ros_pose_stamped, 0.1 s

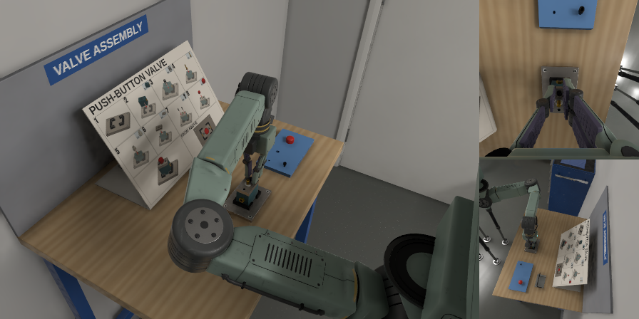R 628 -245 944, 0 0 -100, -100 0 0, 13. Base. Camera 340 411 1628, 33 -67 -67, -88 -47 3
pose: {position: {x: 0.6276, y: -0.2452, z: 0.9442}, orientation: {x: -0.708, y: 0.707, z: -0.003, w: 0.000}}
gripper: {position: 0.0125}
base: {forward: 0.0000, left: 0.0000, turn_left: 0.000}

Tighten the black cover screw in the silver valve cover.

pose: {position: {x: 0.6305, y: -0.2439, z: 0.9442}, orientation: {x: -0.855, y: 0.518, z: -0.003, w: 0.001}}
gripper: {position: 0.0232}
